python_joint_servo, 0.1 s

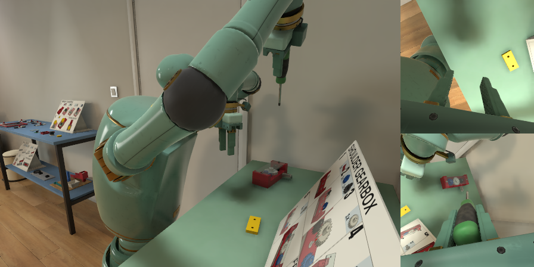R joints 138 29 -64 74 -86 113 52, 502 -64 437, 1 71 -70, 34 66 67, 30. L joints 142 13 -85 116 158 -106 -4, 353 0 189, 0 0 -100, 63 -78 0, 45. Torso joints 149. Base. Camera 485 -686 399, -30 93 -22, 95 30 -2
right.servo_j([2.416, 0.510, -1.116, 1.298, -1.495, 1.969, 0.903])
right.gripper.move(0.030)
left.servo_j([2.471, 0.235, -1.480, 2.019, 2.758, -1.849, -0.077])
left.gripper.move(0.045)
torso.move(0.149)
base.move(0.000, 0.000, 0.000)

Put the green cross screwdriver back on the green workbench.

right.servo_j([2.416, 0.510, -1.116, 1.298, -1.495, 1.968, 0.904])
right.gripper.move(0.020)
left.servo_j([2.471, 0.236, -1.479, 2.021, 2.757, -1.848, -0.077])
base.move(-0.002, 0.001, -0.092)
